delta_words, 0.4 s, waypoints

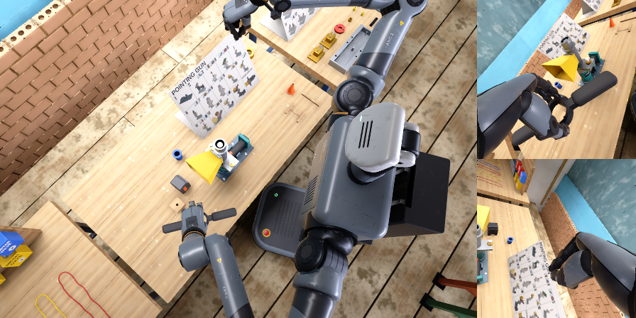R -5 776 651, 1 100 0, -100 1 -7, 0, tips 14 39 122, 24 48 124, 6 44 69, -13 41 61. L -126 987 91, 0 100 -1, 27 -1 -96, 51, tips 16 -12 124, 26 -79 125, 6 -80 125, -13 -42 57. Base. Camera 1302, 0 96 29, 100 0 0

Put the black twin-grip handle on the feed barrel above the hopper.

R right 0 open 1t502503500i500503500m500500501r500500500 L right 15 up 48 away 65 cw 17 close 15t502473495i499515498m500514497r500501501 B500500500
